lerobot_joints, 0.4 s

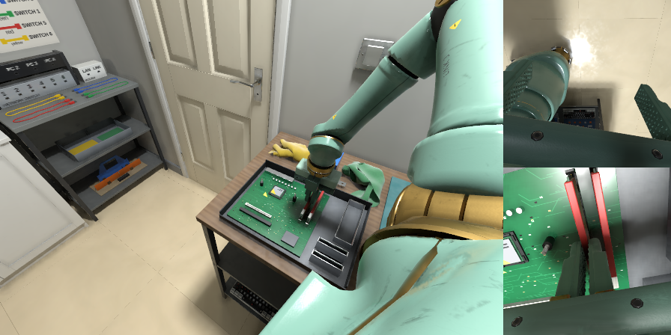R joints -27 124 -22 120 -94 30 100, 299 -463 64, 0 0 -100, -97 -24 0, 6. L joints 53 127 -63 127 127 -80 -64, 221 521 217, 1 0 -100, 100 0 1, 110. Torso joints 345. Base. Head -43 43. Camera 123 -55 567, 54 -50 -68, -68 -73 0
{"right_j1.pos": -26.5, "right_j2.pos": 124.3, "right_j3.pos": -21.9, "right_j4.pos": 120.0, "right_j5.pos": -94.3, "right_j6.pos": 30.3, "right_j7.pos": 100.2, "right_grip.pos": 5, "left_j1.pos": 52.9, "left_j2.pos": 126.8, "left_j3.pos": -63.1, "left_j4.pos": 127.0, "left_j5.pos": 126.9, "left_j6.pos": -79.6, "left_j7.pos": -63.6, "left_grip.pos": 100, "t1.pos": 345.2, "forward.pos": 0.0, "left.pos": 0.0, "turn_left.pos": 0.0, "pan.pos": -43.1, "tilt.pos": 42.9}

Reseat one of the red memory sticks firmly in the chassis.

{"right_j1.pos": -28.4, "right_j2.pos": 123.5, "right_j3.pos": -20.8, "right_j4.pos": 119.0, "right_j5.pos": -95.2, "right_j6.pos": 30.2, "right_j7.pos": 100.8, "right_grip.pos": 0, "left_j1.pos": 52.7, "left_j2.pos": 126.8, "left_j3.pos": -62.7, "left_j4.pos": 127.2, "left_j5.pos": 127.0, "left_j6.pos": -79.8, "left_j7.pos": -63.2, "left_grip.pos": 100, "t1.pos": 344.8, "forward.pos": 0.0, "left.pos": 0.0, "turn_left.pos": 0.0, "pan.pos": -43.0, "tilt.pos": 42.9}
